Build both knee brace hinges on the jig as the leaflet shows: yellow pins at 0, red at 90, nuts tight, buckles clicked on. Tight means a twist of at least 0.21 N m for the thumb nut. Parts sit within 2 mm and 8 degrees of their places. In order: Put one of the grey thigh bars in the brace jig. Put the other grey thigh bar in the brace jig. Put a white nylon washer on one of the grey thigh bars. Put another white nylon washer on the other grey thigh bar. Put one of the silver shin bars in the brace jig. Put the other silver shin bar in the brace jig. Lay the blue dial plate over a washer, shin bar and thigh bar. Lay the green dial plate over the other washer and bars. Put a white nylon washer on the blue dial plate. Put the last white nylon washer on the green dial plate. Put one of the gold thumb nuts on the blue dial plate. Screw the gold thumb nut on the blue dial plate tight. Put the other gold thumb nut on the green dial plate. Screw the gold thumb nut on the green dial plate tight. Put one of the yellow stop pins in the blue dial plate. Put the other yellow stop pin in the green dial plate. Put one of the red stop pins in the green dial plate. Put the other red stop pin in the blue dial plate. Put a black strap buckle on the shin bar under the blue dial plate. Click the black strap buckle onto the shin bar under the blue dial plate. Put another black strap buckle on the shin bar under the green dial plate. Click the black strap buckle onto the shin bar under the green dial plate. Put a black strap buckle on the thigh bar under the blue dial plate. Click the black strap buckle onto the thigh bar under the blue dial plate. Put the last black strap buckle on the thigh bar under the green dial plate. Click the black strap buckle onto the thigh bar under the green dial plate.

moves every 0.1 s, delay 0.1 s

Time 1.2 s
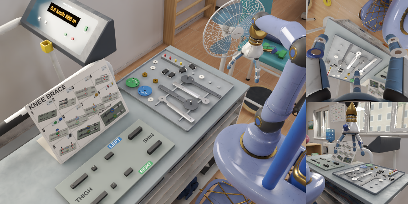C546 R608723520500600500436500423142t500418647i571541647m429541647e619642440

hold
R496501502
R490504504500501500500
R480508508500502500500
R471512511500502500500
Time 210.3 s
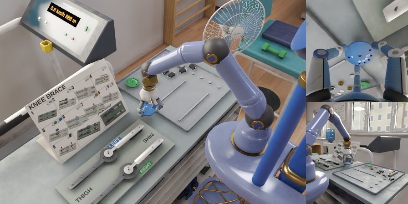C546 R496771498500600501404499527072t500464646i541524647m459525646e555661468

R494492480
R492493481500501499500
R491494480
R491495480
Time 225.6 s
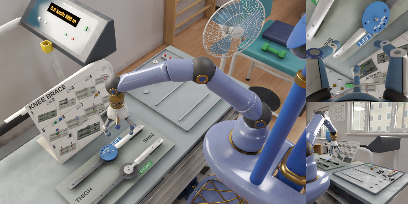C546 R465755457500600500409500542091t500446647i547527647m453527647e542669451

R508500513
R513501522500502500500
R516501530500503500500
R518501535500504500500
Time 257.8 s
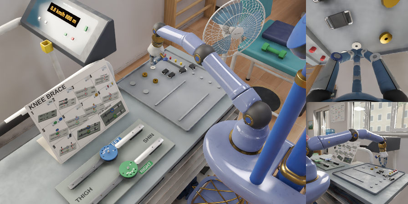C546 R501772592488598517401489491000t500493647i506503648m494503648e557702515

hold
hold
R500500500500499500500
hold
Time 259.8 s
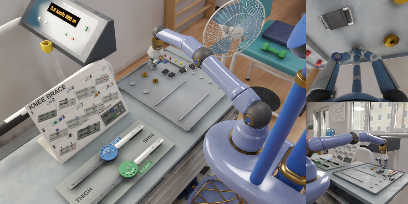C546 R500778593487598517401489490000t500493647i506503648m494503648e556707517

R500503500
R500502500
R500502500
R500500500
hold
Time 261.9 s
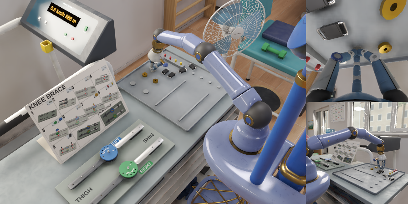C546 R501779588487598517401489490000t500493647i505503648m494503648e557698514

R500501490
R501501490
R501501491
R500501492
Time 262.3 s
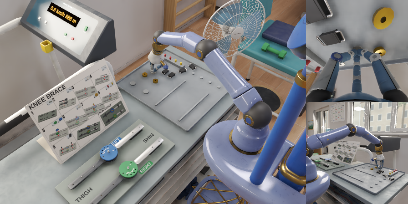C546 R501779583487598517401489490000t500493647i506503648m494503648e557693511

R500501494
R500501495
R500501497
hold
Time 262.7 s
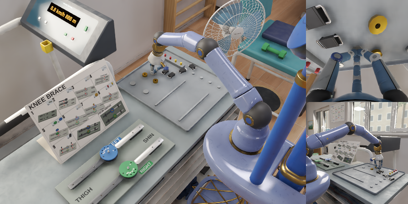C546 R501779581487598517401489490000t500493647i506503648m494503648e557690510

R500501499
hold
hold
R500502499
R502501498
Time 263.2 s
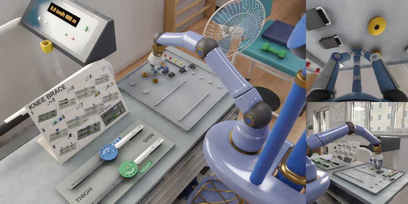C546 R501779581487598517401489490000t500493647i506503648m494503648e557690510

R504501495
R505501493
R507501490
R508501489
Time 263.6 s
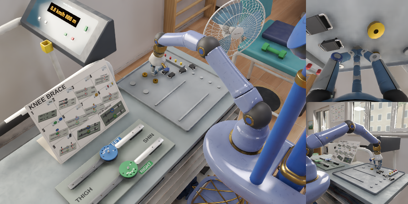C546 R503779579487598517401489490000t500493647i506503648m494503648e558687509

R510501489
R510501489
R511501490
R511501490
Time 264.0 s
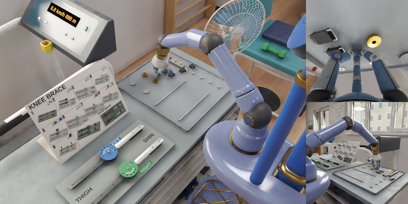C546 R507779574487598517401489490000t500493647i505503648m494503648e560681506

R511501491
R511501491
R511501490
R511501489
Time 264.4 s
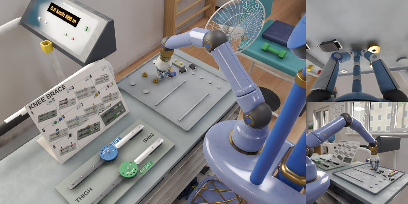C546 R512779570487598517401489490000t500493647i506503648m494503648e563676504

R509501489
R508501488
R506501487
R506501487
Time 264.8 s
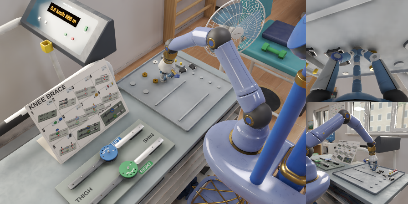C546 R516779565487598517401489490000t500493647i505503648m494503648e565671501

R505501487
R504501488
R504501490
R503501493
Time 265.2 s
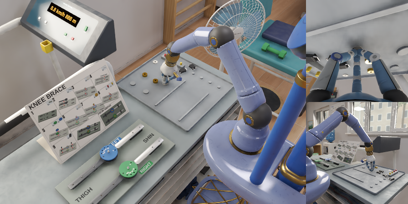C546 R518779559487598517401489490000t500493647i506503648m494503648e567668498

R501501496
R500501498
hold
hold
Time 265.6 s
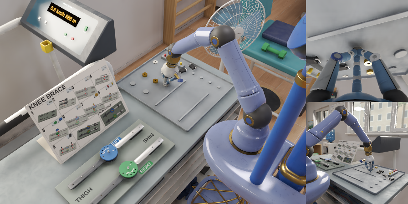C546 R519779557487598517401489490000t500493647i506503648m494503648e567667497

hold
R499498500
R499495501
R499491503
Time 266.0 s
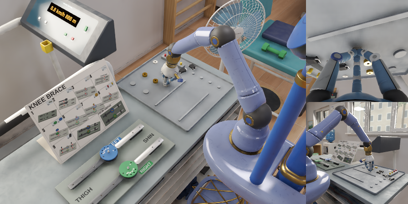C546 R519778557487598517401489490000t500493647i506503648m494503648e567666497

R499489506501500500500
R497490512501501501500
R494491519502501501500
R492493528503501502500
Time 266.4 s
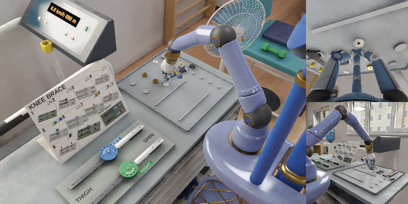C546 R518774561487598518401488491000t500493647i506503648m494503648e568666497

R490495535504501502500
R489497539504501503500
R488497540504501503500
R488496539505501503500
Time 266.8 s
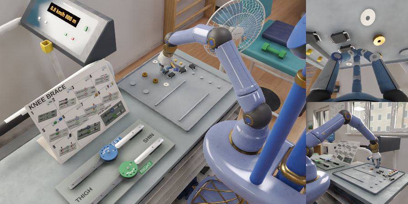C546 R513772577484596523401486491000t500493647i506503648m494503648e566672503

R488497537505501503500
R489498535504501502500
R491499532504501502500
R493501526
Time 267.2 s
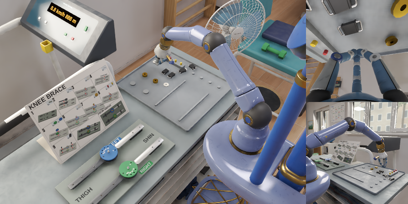C546 R508771593482594528402483492000t500493647i506503648m494503648e564683510

R494503520502500501500
R495504517
R496504515501500501500
R496504514
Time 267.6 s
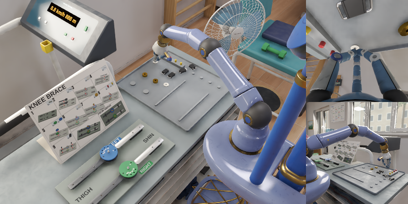C546 R505772601481594530402483492000t500493647i506503648m494503648e562694515

R497504513
R498504510
R499502506
hold
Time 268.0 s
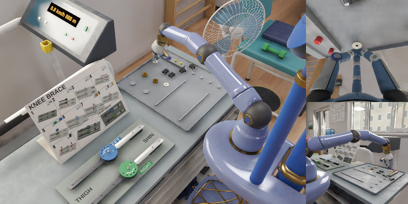C546 R504774606480593530402482492000t500493647i506503648m494503648e561704519

hold
hold
R500501500
R500502501
R499504501
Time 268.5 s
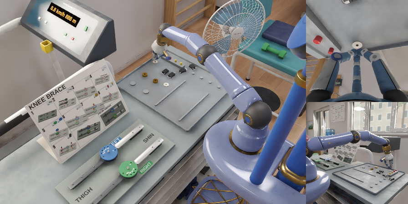C546 R504774606480593530402482492000t500493647i506503648m494503648e561705519

R499505501
R499505501
R500505501
R500505501
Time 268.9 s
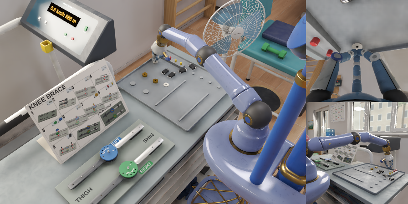C546 R504776607480593530402482492000t500493647i506503648m494503648e560707519

R500504500
R500504500
R500503500
R500502500
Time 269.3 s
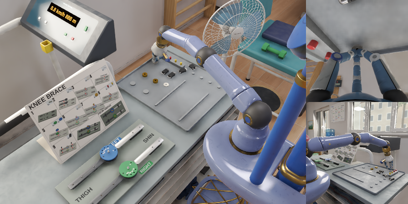C546 R504778607480593530402482492000t500493647i506503648m494503648e560708520

R500502500
R500503500
R500500500
hold
hold
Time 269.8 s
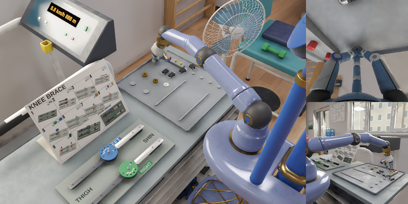C546 R504779607480593530402482492000t500493647i506503648m494503648e560709520

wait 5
R500501500
R500501498
R500501496499500499500
R500501493498501499500
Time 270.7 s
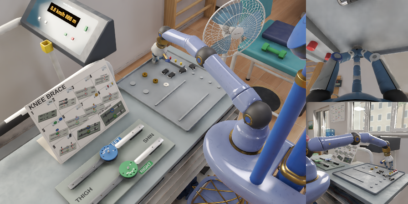C546 R504779607480593530402482492000t500493647i506503648m494503648e560708520

R499502491497501499500
R499501489497501499500
R499501488497501499500
R499501488497501499500
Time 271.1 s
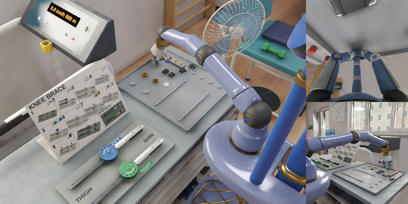C546 R504779603482595527402483494000t500493646i506503648m494503648e560706518

R499501488497500498500
R499501487497500498500
R499501487497501499500
R499500488497501499500
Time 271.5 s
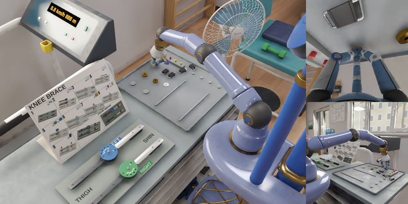C546 R503779597485596523401485495000t500493646i506503648m494503648e559702517

R499500488496501498500
R498500488496501498500
R499500488497501499500
R499500488497501499500
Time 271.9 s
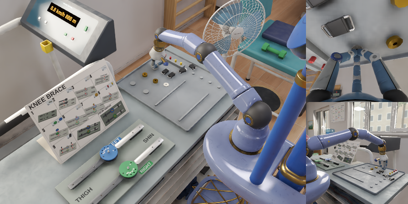C546 R503779592487597519401487498000t500493647i506503648m494503648e558700515

R499500488497501498500
R499500488497501498500
R499500488497501498500
R498499488497501498500
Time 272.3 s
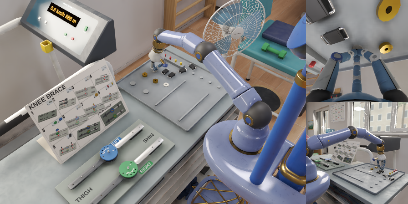C546 R503779587490598515401490500000t500493647i506503648m494503648e557697514

R498500488496501498500
R499501488496501498500
R499501489497501498500
R499501488497501498500
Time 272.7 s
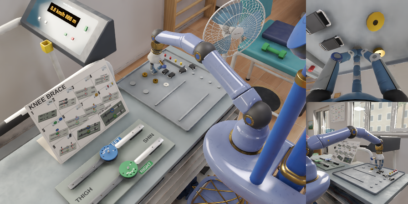C546 R502779581493599510400493502000t500493647i506503648m494503648e556696512

R498501488496500498500
R498500490497500498500
R498499492497501499500
R499499493
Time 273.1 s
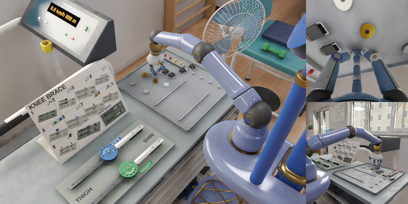C546 R502779576496600506400495503000t500493647i506503648m494503648e555696511

R500500495499500499500
hold
hold
hold
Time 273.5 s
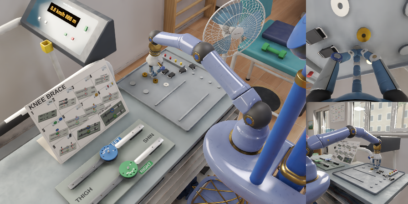C546 R501779575497600504400496503000t500493647i506503648m494503648e554696511

R500497500499503500500
R500493500499505500500
R500490500499508499500
R499487500498510499500
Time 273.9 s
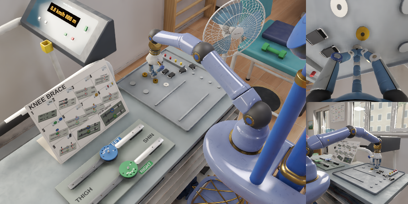C546 R502777575497600504400497508000t500493647i506503648m494503648e554696511

R499486500498511499500
R499486500498512499500
R499489500498509499500
R500493500498506499500
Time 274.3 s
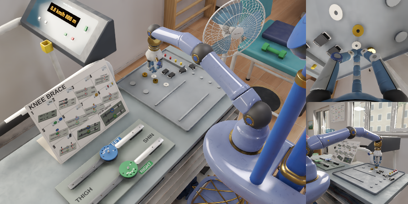C546 R501771575499600501403499525000t500493647i506503648m494503648e553697511

hold
R500499499500501500500
hold
hold
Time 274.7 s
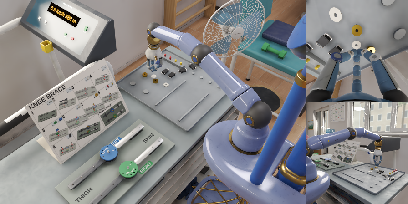C546 R501770574499600500404499529000t500493647i506503648m494503648e553699511

Rm511494494
Rt500496502i500500499m501500499
Rt500470508i518511506m482511506
Rt500445505i544526505m457525505
Rt500436498i557533500m442533500
Rt500456493i545526495m455526495
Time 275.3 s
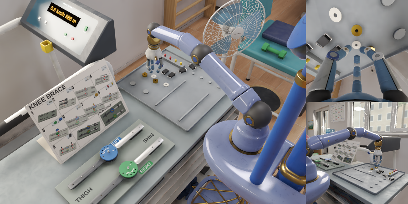C546 R501770574499600500404499529042t500464654i522513653m478513653e553699511

Rt500477493i527516493m473516493
Rt500491497i513508495m487508495
Rm493504497
hold
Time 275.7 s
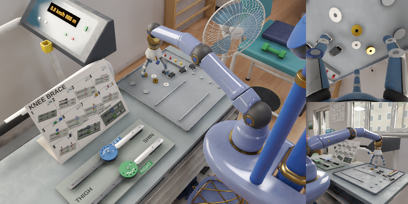C546 R501770574499600500404499529142t500419647i568539648m432539648e553699511

Rt500502499i500500499m501500499
Rt500503500
hold
hold
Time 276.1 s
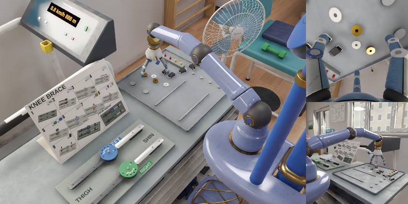C546 R501770574499600500404499529142t500420647i569540647m431540647e553699511

R500500500t500503500i498498500m502499500
Rt500504500i496497500m504497500
R500501501t500504500i496497500
Rt500503500i496498500m504498500
R500500500t500503500m502499500
Ri498499500
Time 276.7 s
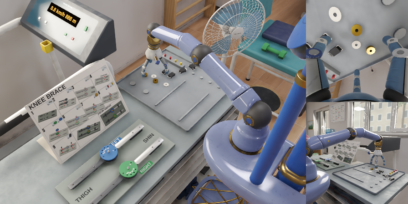C546 R501770575499600500404499529133t500425647i564537647m436537647e553699511

Ri497498501m503498501
Rt500504501i492495502m508495502
Rt500503500i498499500m503498500
R500500500t500503499i498499499m501499499
